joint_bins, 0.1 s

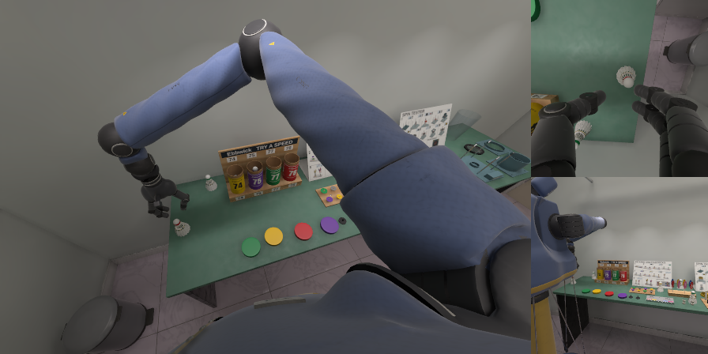R joints 101 -3 -111 99 -67 7 101, 618 223 175, 0 -1 -100, 0 100 -1, 45, tips 0 -34 177, 15 33 178, -15 33 178. Torso joints 781. Base. Camera 132 -24 815, 63 -20 -75, -30 -95 0

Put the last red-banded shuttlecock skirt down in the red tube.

125 126 126 126 130 126 128 75 128 128 128 128 128 128 128 128 128 126 128 128 128
